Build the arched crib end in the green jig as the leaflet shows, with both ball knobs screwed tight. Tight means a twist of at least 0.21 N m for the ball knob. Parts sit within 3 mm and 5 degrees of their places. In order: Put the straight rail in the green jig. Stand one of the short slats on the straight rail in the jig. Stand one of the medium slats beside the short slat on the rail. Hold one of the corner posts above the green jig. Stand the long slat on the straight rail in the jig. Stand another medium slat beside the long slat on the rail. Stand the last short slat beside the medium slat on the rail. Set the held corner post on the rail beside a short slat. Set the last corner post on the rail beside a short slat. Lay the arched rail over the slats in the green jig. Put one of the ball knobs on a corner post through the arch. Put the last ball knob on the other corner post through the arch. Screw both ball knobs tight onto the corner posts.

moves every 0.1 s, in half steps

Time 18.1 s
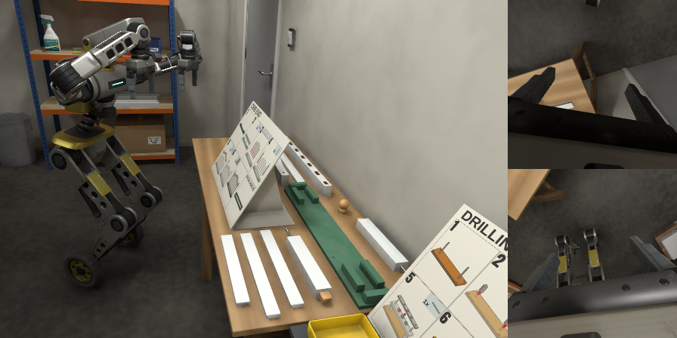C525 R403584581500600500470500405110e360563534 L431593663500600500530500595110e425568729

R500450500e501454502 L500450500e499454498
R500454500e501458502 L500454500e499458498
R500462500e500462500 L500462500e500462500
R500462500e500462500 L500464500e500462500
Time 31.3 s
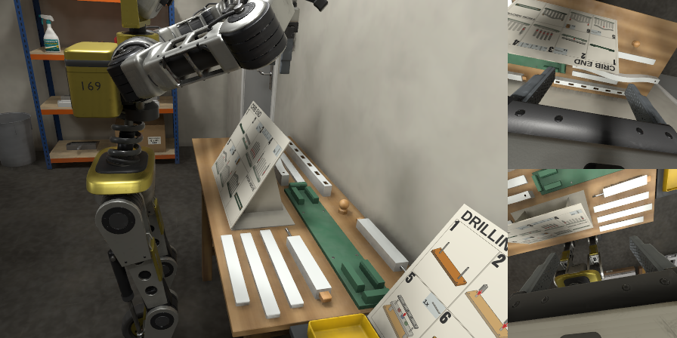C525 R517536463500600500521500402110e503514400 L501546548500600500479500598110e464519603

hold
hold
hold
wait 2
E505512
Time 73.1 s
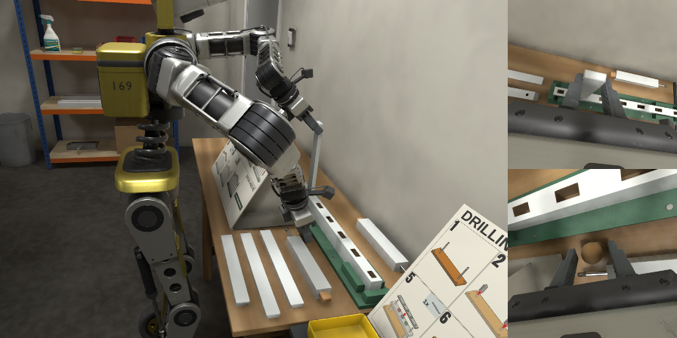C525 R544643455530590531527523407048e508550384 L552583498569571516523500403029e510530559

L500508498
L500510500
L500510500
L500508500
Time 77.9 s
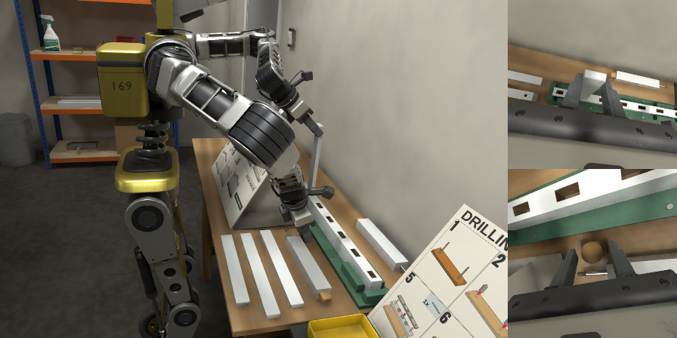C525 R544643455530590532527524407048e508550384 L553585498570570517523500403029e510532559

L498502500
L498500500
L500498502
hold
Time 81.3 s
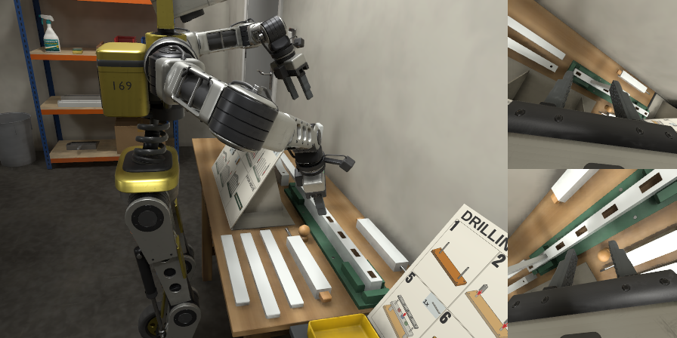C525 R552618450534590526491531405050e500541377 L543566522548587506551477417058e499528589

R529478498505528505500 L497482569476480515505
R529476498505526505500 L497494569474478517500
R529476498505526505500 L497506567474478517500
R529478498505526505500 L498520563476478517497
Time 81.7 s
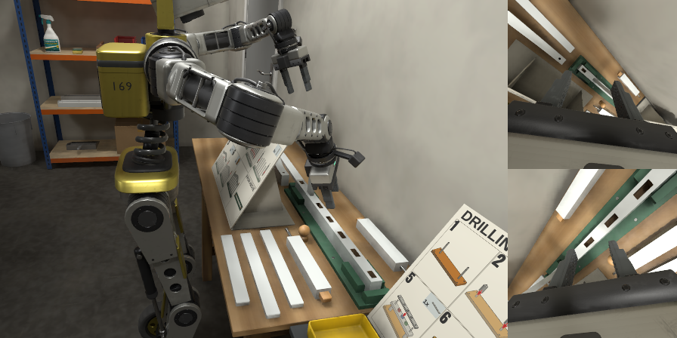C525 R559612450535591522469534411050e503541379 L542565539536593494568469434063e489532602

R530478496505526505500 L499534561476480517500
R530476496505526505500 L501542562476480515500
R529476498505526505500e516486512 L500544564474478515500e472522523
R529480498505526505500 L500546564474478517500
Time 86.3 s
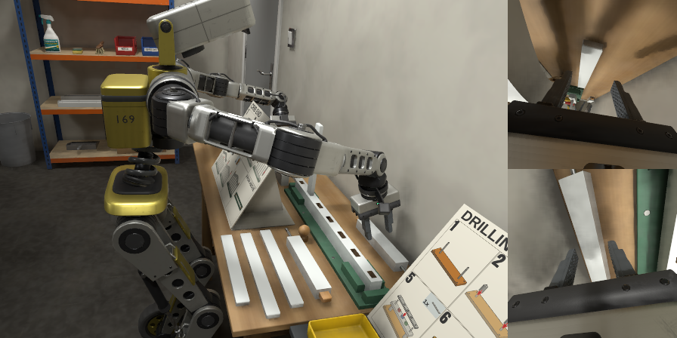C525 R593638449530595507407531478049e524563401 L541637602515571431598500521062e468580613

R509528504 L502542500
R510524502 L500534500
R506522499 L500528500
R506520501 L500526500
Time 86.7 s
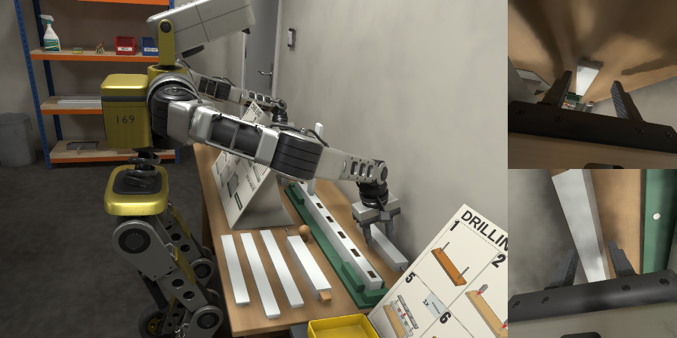C525 R594644450530595507407531478049e525566403 L541644602515571431598500521062e471584611

R506516501 L500520500
R504512501 L500514498
R502506500
hold
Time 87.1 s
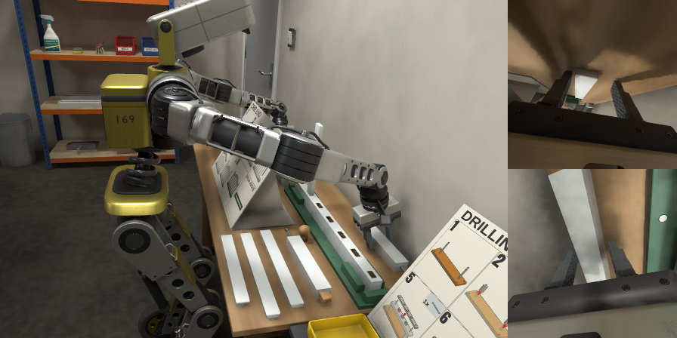C525 R595646450530595507407531478049e526567405 L541647602515571431598500521062e472585610

hold
R500500500502500500495 L500500500500500500488
hold
hold
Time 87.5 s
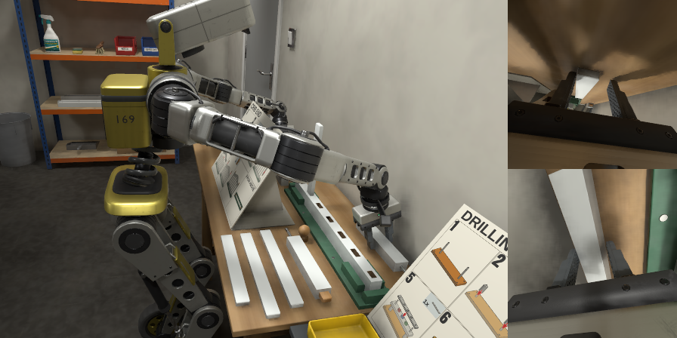C525 R595646450530595508407531479044e526567404 L541647602515571431598500521050e472585610

hold
R500500500500500500494 L500500500500500500488
hold
R500502500500500500490 L500500500500500500488
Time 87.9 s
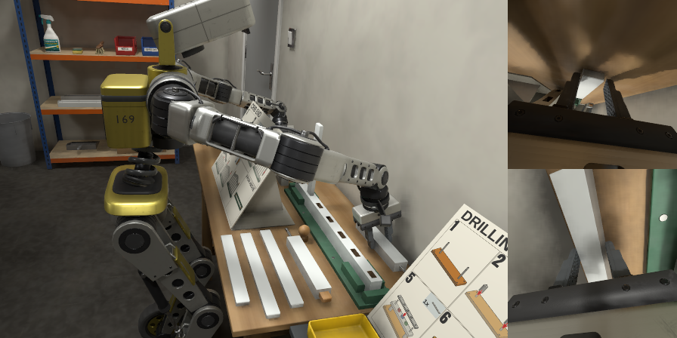C525 R595645450530595508407531479040e526567404 L541647602515571431598500521029e472585610

hold
hold
R500504500 L500500500500500500490
L500500500500500500490
L500500500500500500490
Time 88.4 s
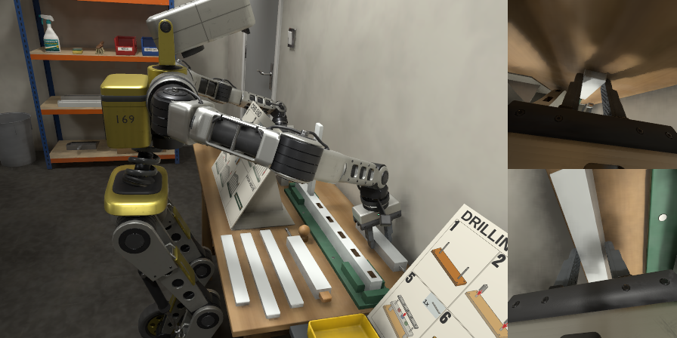C525 R595645450530595508407531479039e526567404 L541647602515571431598500521029e472585610

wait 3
R500502500 L502492500
R498498500 L502480500
R498492500 L504460501500502498500
R498488500 L505440503503504497500
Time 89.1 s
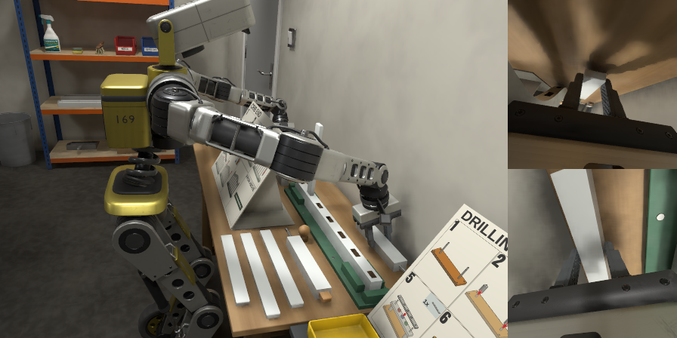C525 R595644450530595507407531478038e526566404 L542642602515571431598500521029e470583611

R496486499500500500490 L507424504505506495500
R497484497500500500490 L507416504510510494500
R497484497500500500490 L506414501512512490500
R495484497500500498490 L503416497515514489500
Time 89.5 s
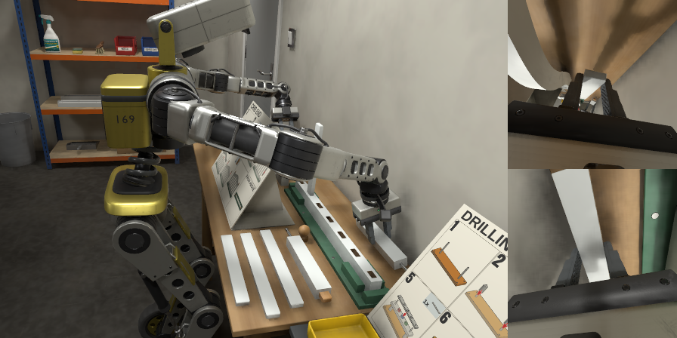C525 R594642449530595507407531478036e525565402 L543625602514575436599493514029e468575615

R493482496 L502428492519516488500
R491482494 L503442488521518486500
R491482494 L502456484522520484500
R493482494 L502462482522520484500
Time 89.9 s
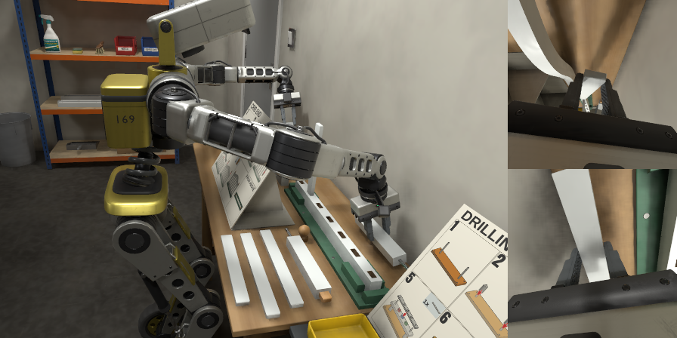C525 R592638448531595507408531479036e523563400 L544612600514583447598483499029e465569617

R494480492 L502464480524520483500
R492480490 L502464480524520483500
R490478490 L501462478524520485500
R490478490 L503460478522522484500
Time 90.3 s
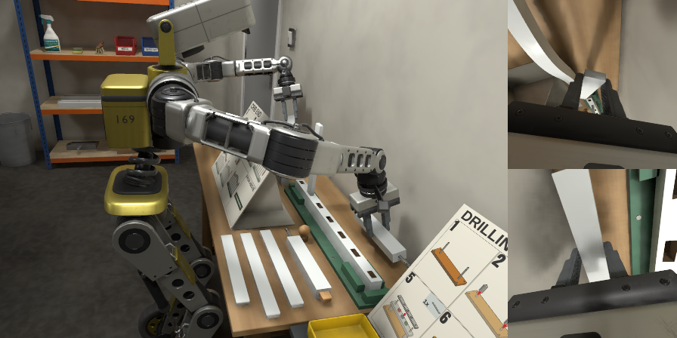C525 R591634447531595508408531478036e521562397 L544606596517589459595474482029e463565619

R488478489 L503462478524522485500
R487480487 L502464480524520485500
R487480487 L500464480524520485500
R488482489 L502462480524520483500
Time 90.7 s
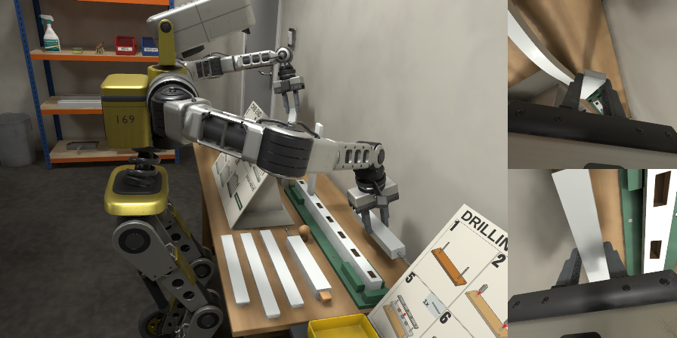C525 R588629444531595508408532479036e519560393 L545597591523594474586468460029e463562619

R486484491 L504460480524520483500
R484486490 L505460479524522485500
R482486488 L504460474524522485500
R482488488 L505462468524520483500
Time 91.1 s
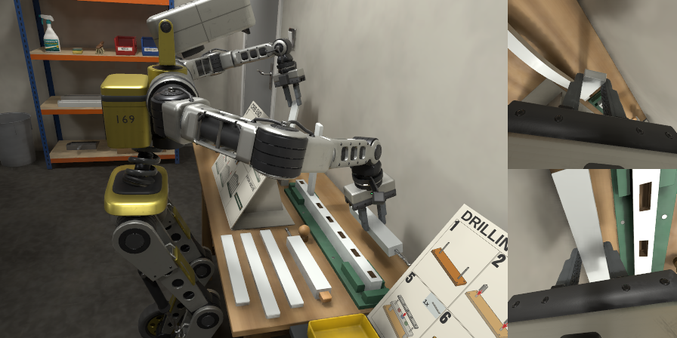C525 R585626442531595508408532478036e516559390 L545588587531594488574467441029e464559618

R480490489 L505464458524520485500
R477492491e487490487 L507464448524520485500
R477494491 L511466441524522485500
R477496491 L514468436524522483500
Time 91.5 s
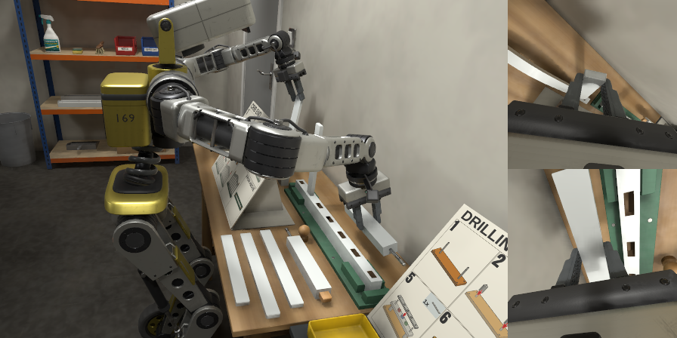C525 R580624439531595508408532478036e512557386 L547580576542591499560472425029e469555616

R477498493500500502500 L515470434524520485500
R475498492 L513466431524520485500
R476498490 L513466431524522483500
R476498490 L511468431524522483500
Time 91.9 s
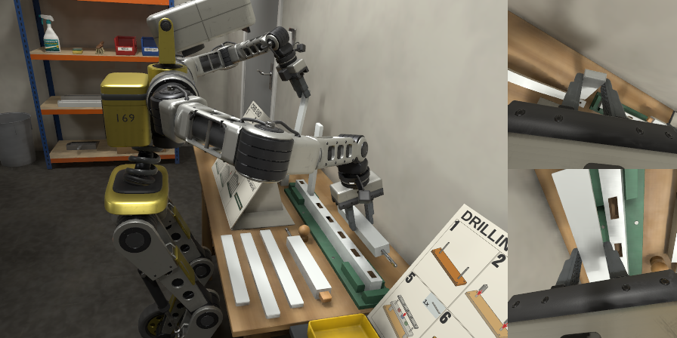C525 R575624437530595507407531478036e509557383 L550574562553585508545481413029e478551610

R477500493 L513468431524520485500
R475500492 L513466431524520485500e542466458
R475500492 L516468430524520485500
R473498492 L517472426521518486500
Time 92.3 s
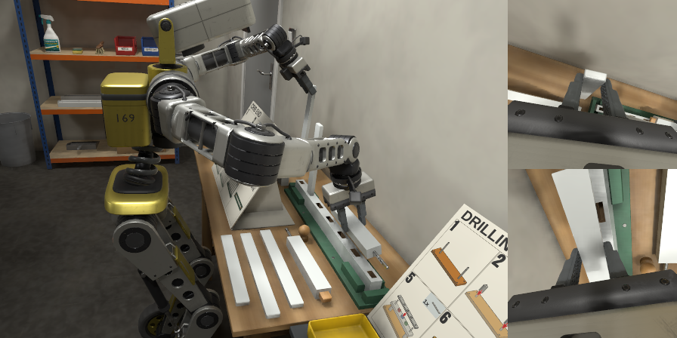C525 R570624436530595507407531479036e505558380 L553567547564576514529493405029e487544602

R473498492 L520480420515514489500
R474498490 L519488414510510492500
R476498490 L519494406505506495500
R476498488 L520500400
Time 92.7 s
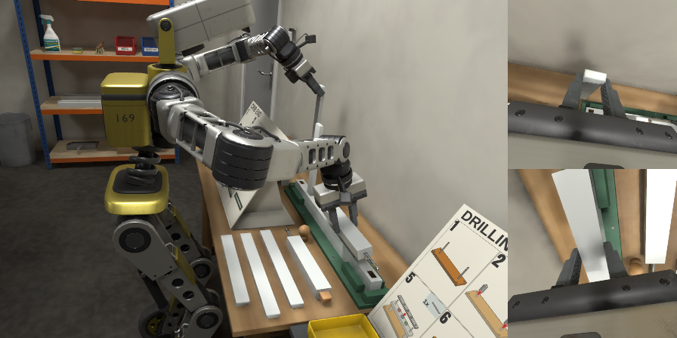C525 R564624434530595507407531478036e500558377 L557564529569570515522500402029e498540587

R476498488 L521502396
R474498490 L519502396
R473500492 L519504398
R473500492 L518506400
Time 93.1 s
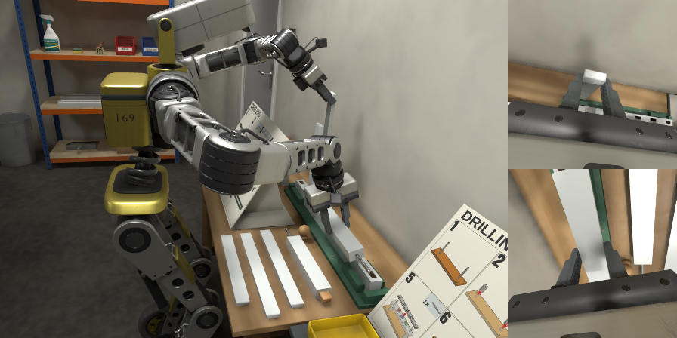C525 R559624432530595507407531478036e495559374 L562564507569571516522500402029e506538567

R473500492 L516506403
R475498492 L508506408
R475498492 L498508420
R475500492 L486512435
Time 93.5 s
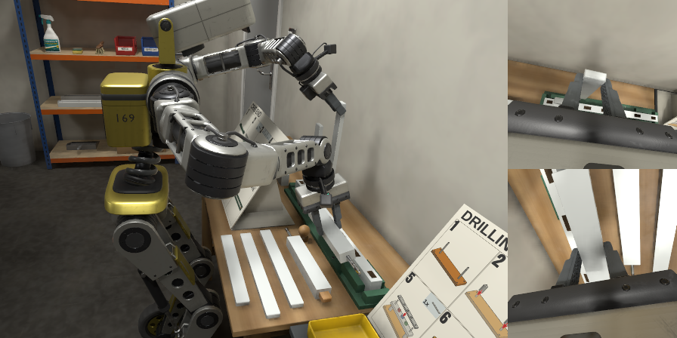C525 R553624430530595507407531478036e490559372 L564566487569570516522500402029e508538548

R475500492 L476514454
R477500493 L468516470
R481500494 L471514483
R487500495 L479510493
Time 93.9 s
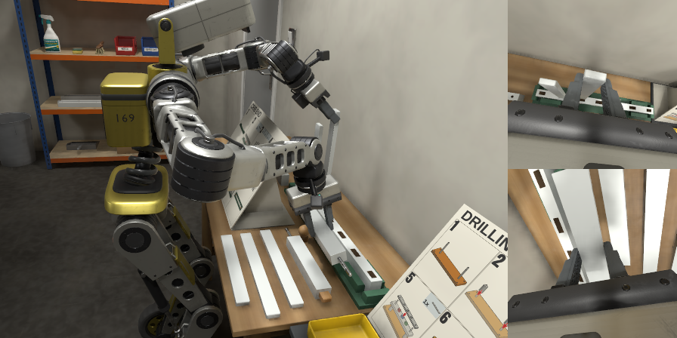C525 R548624428530595507407531478036e486560370 L558569480570570515521500402029e508539542

L490504500502500500500
hold
L500500500
hold
hold
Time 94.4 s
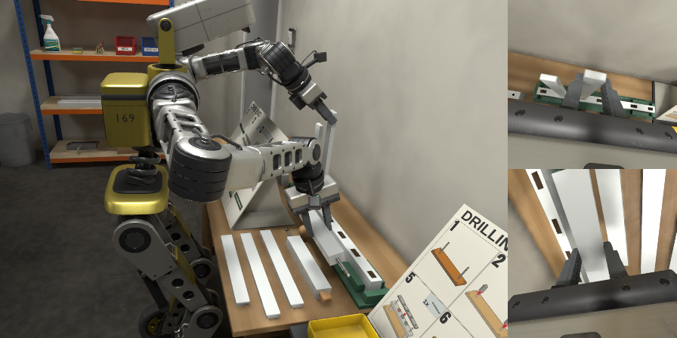C525 R548624428530595507407531478036e485560370 L557570479569570516521501402029e508539542

hold
L500500500500498500500
L500502500
L500506500498498500500
L502508500498498500500
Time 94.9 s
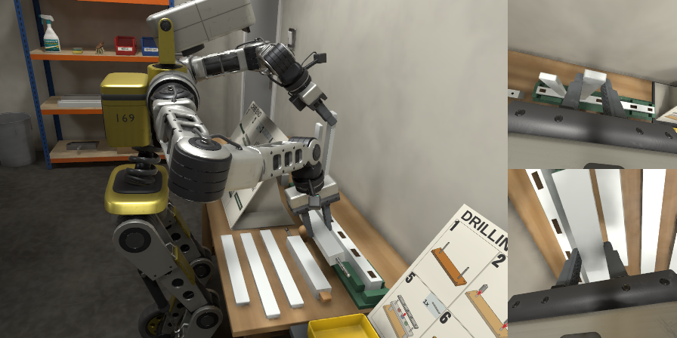C525 R548624428530595507407531478036e485560370 L557571479569570516523500403029e508539541

L502510500
L500512500
L500510500
L500508502
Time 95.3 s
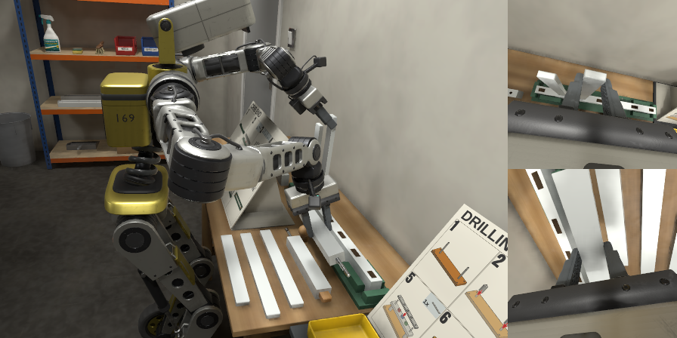C525 R548624428530595507407531478036e485560370 L557573479569570516523500403029e509540542

hold
L500500500
hold
hold
L500502500
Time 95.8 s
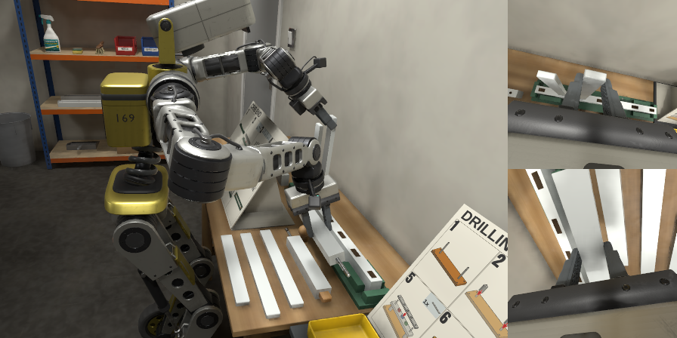C525 R548624428530595507407531478036e485560370 L557573480569570516523500403029e509541542

L500504500
L500508500
L500512502
L500514502
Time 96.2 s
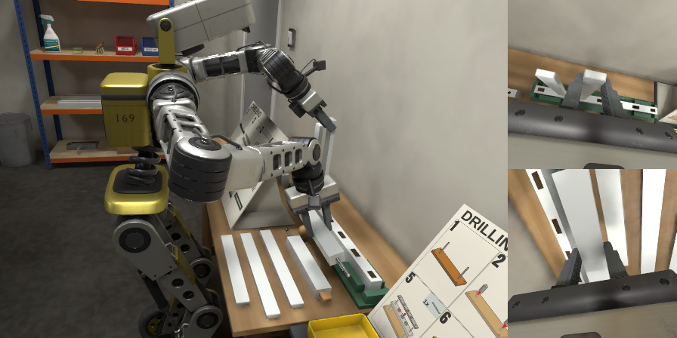C525 R548624428530595507407531478036e485560370 L557575480569570516523500403029e509541542

L500512500
L500508500
L500506500
L500504500
hold
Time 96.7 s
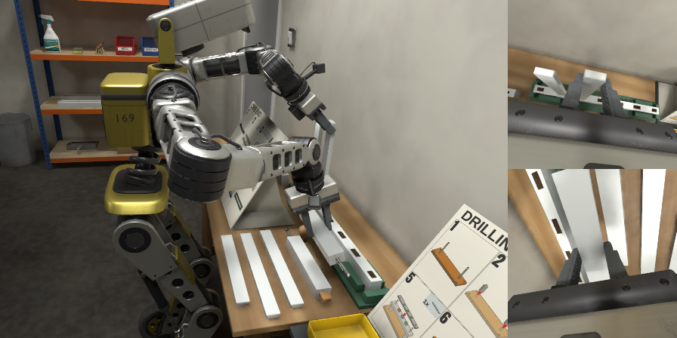C525 R548624428530595507407531478036e485560370 L557577480569570516523500403029e509542542

hold
L500504500500498502519
hold
L500500500500500500500
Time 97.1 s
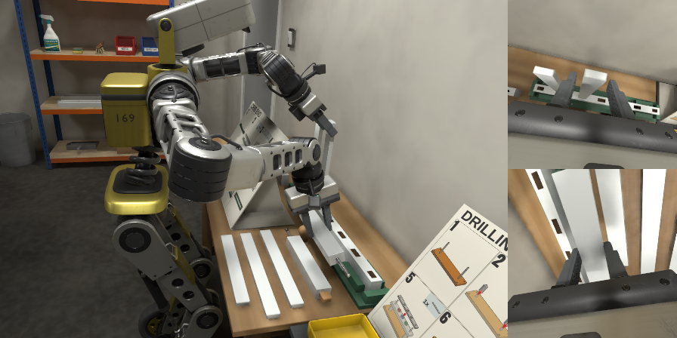C525 R548624428530595507407531478036e485560370 L557577480569571517524500403048e509543542

hold
hold
hold
R500496500 L500496500
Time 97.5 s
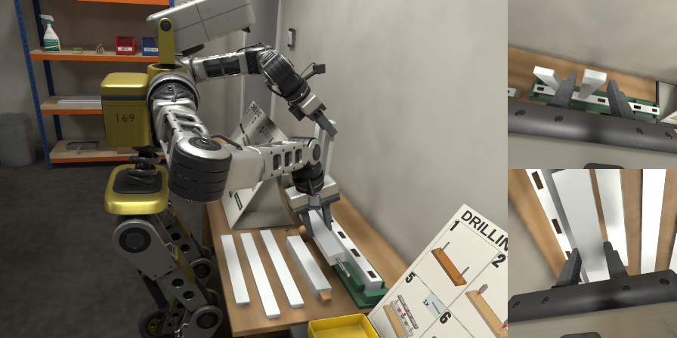C525 R548624428530595507407531478036e485560370 L557577480569571517524500403048e509543542

R500482500e500484500 L500484500e498478500
R500466500e500466500 L500468500e498462500
R500452500e498456500 L500452500e498454500
R500448502e498458500 L500448500e498454498
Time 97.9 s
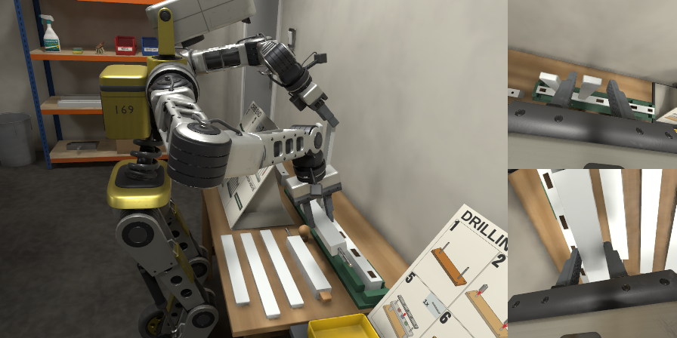C525 R548616428530595507407531478036e485554370 L557569480569571517524500403048e509536542

R498454500e498460500 L500454500e500458498
R498458500e500460500 L500460500e500460500
R500460500e500460500 L500462500e500460500
R502462502e502460500 L500462500e500462500
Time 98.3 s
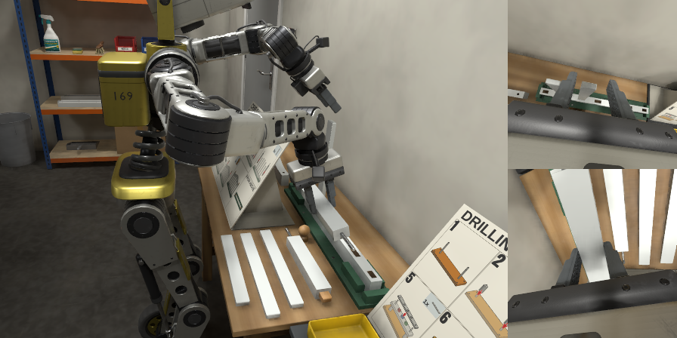C525 R548607428530595507407531478036e485545370 L557560480569571517524500403048e509527542

R500472500e502462500 L500472500e502466500
hold
hold
hold
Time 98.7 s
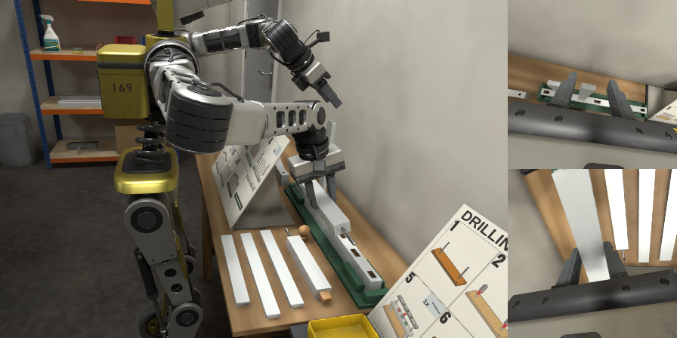C525 R548604428530595507407531478036e485540370 L557558480569571517524500403048e509523542

hold
hold
R500494500500506500500 L500498502498498502500
R500488500501514504500 L497496505495496503500
R500480500503522507500 L495494511492492506500
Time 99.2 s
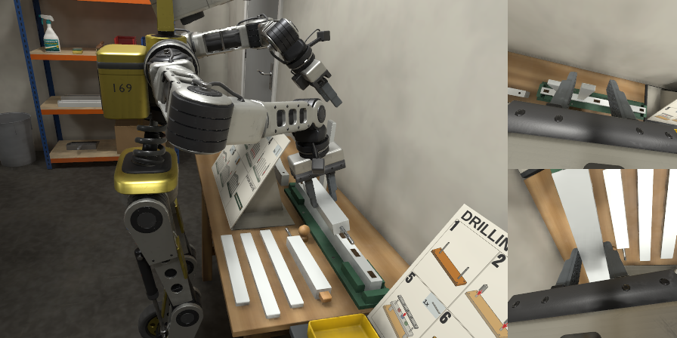C525 R548603428529595506406530483036e485540370 L557557480568572516525499403048e509523542

R498474500502530509500 L497492516488490508500
R498470500502534511500 L496492518488490508500
R500468502503534513500 L494492517488490508500
R500468500504534511500 L494494517488488510500e500490518
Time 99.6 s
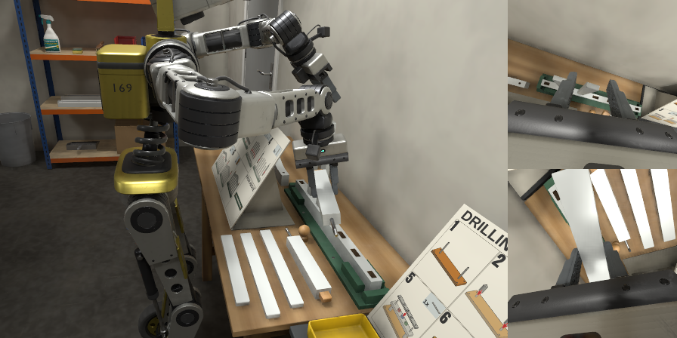C525 R547597428522597502403522506036e489539371 L556556483563577515532492406048e509523546

R500468500504534511500 L495494515486488509504e496480520
R498470498504534511500 L495492515486490507500
R498470500501534513500 L497492516488490508500
R498468500502534511500 L497490516488488510497
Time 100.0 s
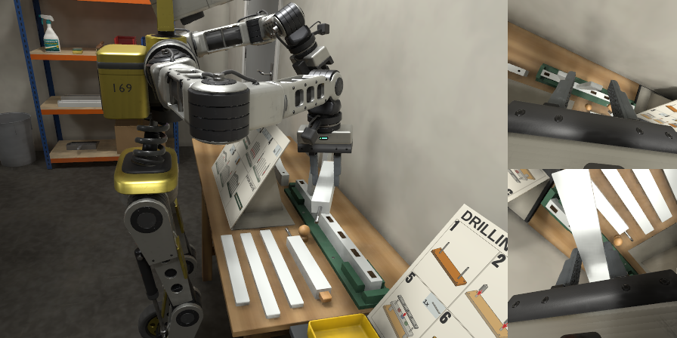C525 R547591428514599500406514531036e493537373 L555554487557581512540485410052e509521550

R498470500504534511500 L497492516488488510500
R498470500504534511500 L495492515488490508500
R498470502504534511500 L495494515488490508500
R500472502502534511500 L497492516486488509500
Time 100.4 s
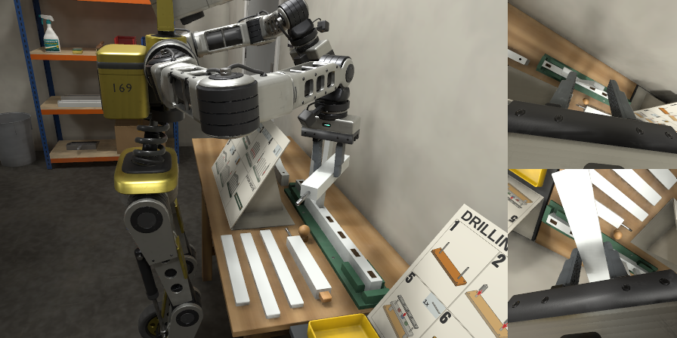C525 R547584428506600500416505554036e495536374 L554553490551586509549480415049e509521554

R500472500502534509500 L497492514486488509500
R500472502503534507500 L497492514488488508505
R497474503503536507500 L495492515488490508500
R497476505501536504500 L495490515488490508500e495492521
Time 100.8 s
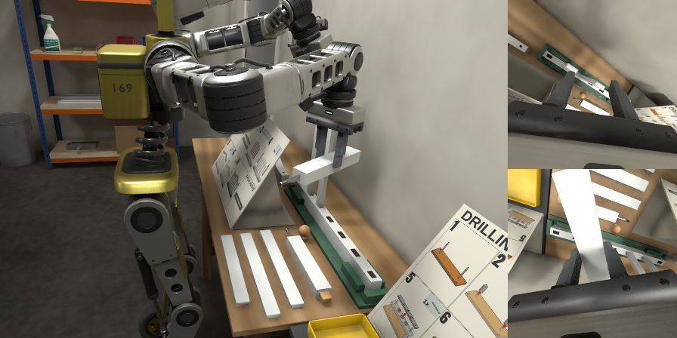C525 R547579428501600501430500572036e498534376 L553551493546589505556475421054e509522557

R498478508502536502500e505486503 L495490515488490510497e493482523
R500478508502534502500 L495490513488488510500
R501478506502534502500 L497490516486488507500
R499476506502536502500 L497492516486490507500
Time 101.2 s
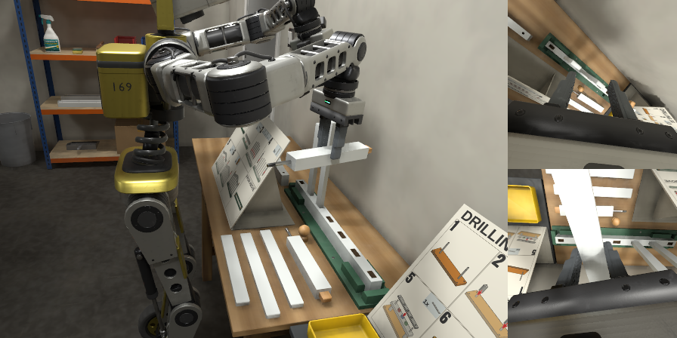C525 R546574430498600502455498589036e499532377 L552549496539592499565471430051e508520562

R498476508502536502500 L495492515488490508500
R500476508502536502500 L493492513488490510500
R500476508502536502500 L495492513488488510504
R500476508502536500500 L497492516486488509500
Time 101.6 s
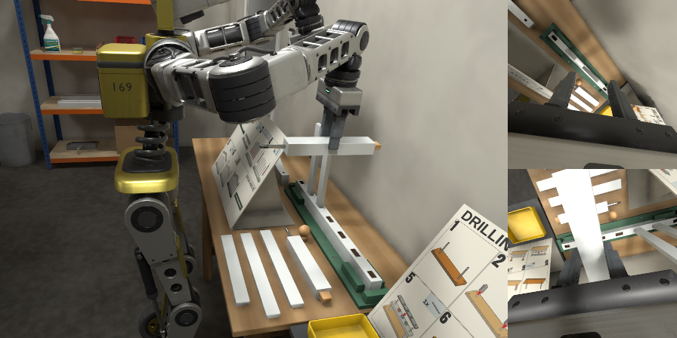C525 R546569431497600504481496598036e500530378 L551547499533594493572469438051e507522566

R500476508502536500500 L495490515486488507500
R501476506502536502500 L493490513488490508497
R501478506502536502500 L493490511488490508500
R500478508502536502500 L497492514488488510500
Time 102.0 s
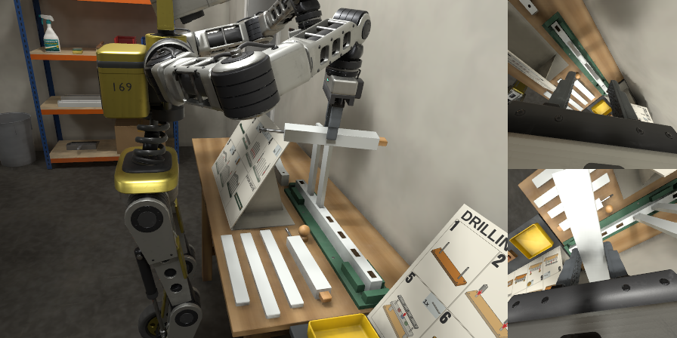C525 R546565433497600505504495600036e501529378 L550545502530595487578468446052e506523570

R498476508502536502500 L497492514488488510500
R500476508502534502500 L495490515486490507500
R500478508502534502500e501486504 L495488515486490507500
R500478510502536502500 L495490513488490510504
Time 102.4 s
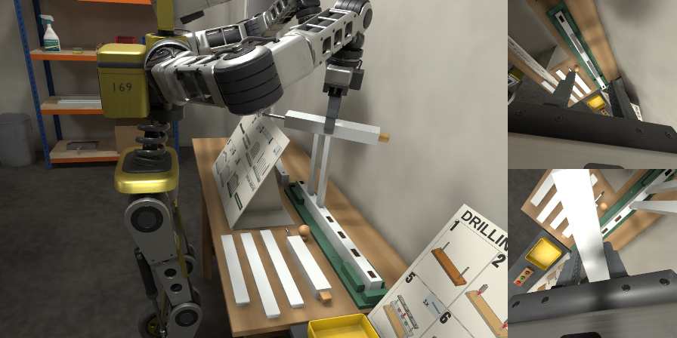C525 R546559435497600508533494594036e502527379 L549543505525594479585468457052e505525574

R501476513502536502500 L495492513488488510500
R501480521502536502500 L495490513488488508497
R502482529502536500500 L497490516488490508500
R503486542502536500500 L497490516486490509500
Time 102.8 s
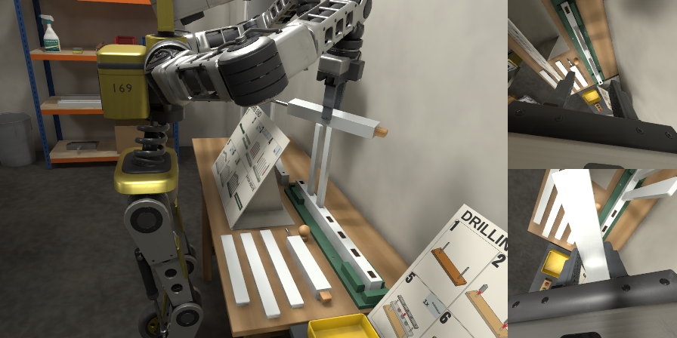C525 R546555439498600509558493581036e504524381 L548541508521594472590470467053e504526577

R503488550502536502500 L497490514486490509500
R504490554502536502500 L499490514488488508500
R502492556504536501500 L497490514488488508500
R502492556504536501500 L497488514488490508504
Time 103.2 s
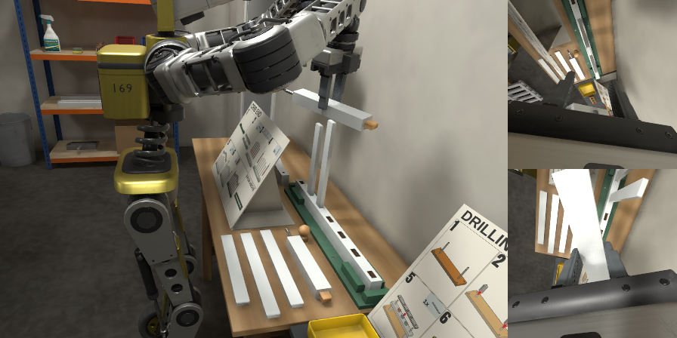C525 R547553450500599511577493563036e509521387 L547539511518592464594473478053e503528581

R503492558502536500500 L497490516488490510500
R503490558502536500500 L497490516486490509497
R503490558504536501500e521472533 L497490516486488507500
R502490556503536503500 L495490513488488508500
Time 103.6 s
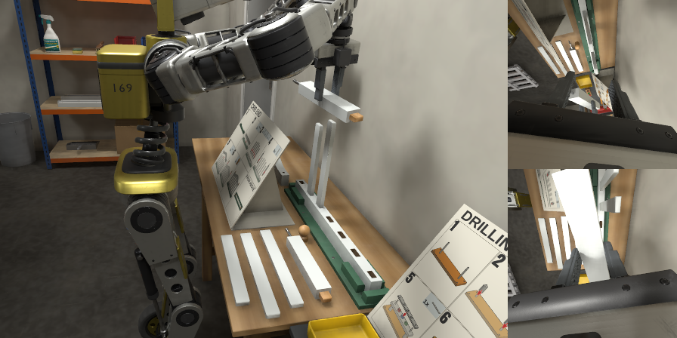C525 R548551462502599512591493540036e514516394 L546536514515589457597477488054e501529584

R502490554502534502500 L495490513488490508500
R502492554502532500500 L497490514486490509500
R503492558502528500500 L497488514486490509500
R503494562502520500500 L497488514488488508505
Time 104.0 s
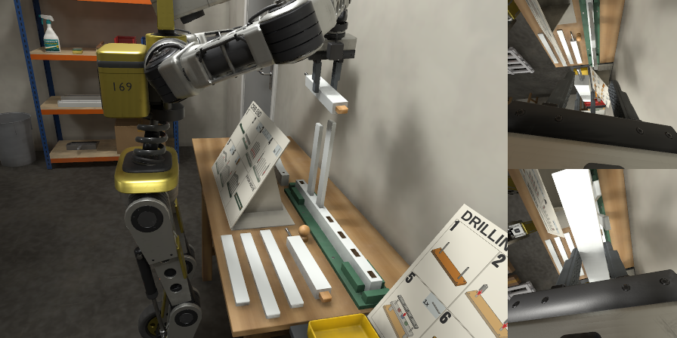C525 R548549474504599513598493517036e519511402 L546534517514585449598483497054e500531588

R504496566502514500500 L497490514488488508500
R503498568 L497490514488490510500
R503500568 L497490514488490510497
R502500554 L497492512490492506500
